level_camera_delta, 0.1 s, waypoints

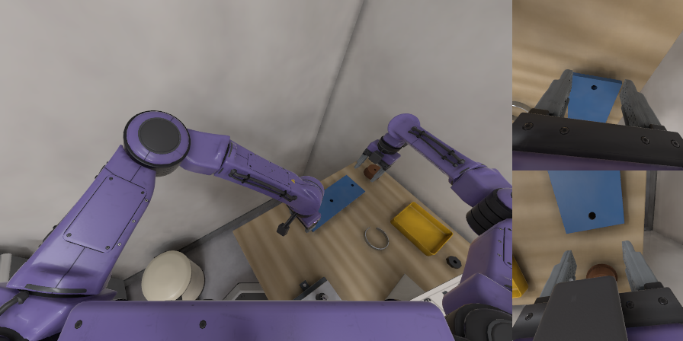R 426 632 438, -14 98 -10, -57 0 82, 66. L 149 632 246, 15 99 9, -57 1 82, 66. Base. Head 0 55. Camera 1513, 0 82 57, 100 0 0

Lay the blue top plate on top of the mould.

R498516498 L500517501500500500500 B500500500 E500498
